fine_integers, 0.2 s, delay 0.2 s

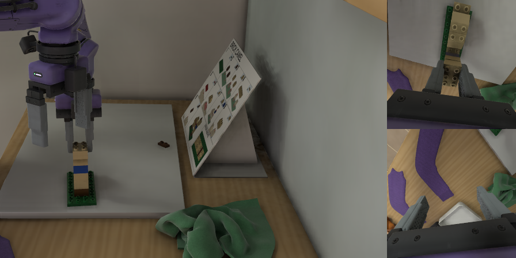R 454 -318 282, 0 0 -100, 56 83 0, 94. L 446 -59 140, 0 0 -100, 99 15 0, 30. Base. Camera 617 -1268 662, 6 93 -37, 100 -5 5
45364,-31832,28150,9272,29970,8,9400,44610,-5852,14025,20397,23845,14,3050,0,0,0

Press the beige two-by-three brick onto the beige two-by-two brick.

45391,-31813,28133,9273,29973,5,9400,44592,-5773,12846,20422,23869,16,0,-7,-4,0
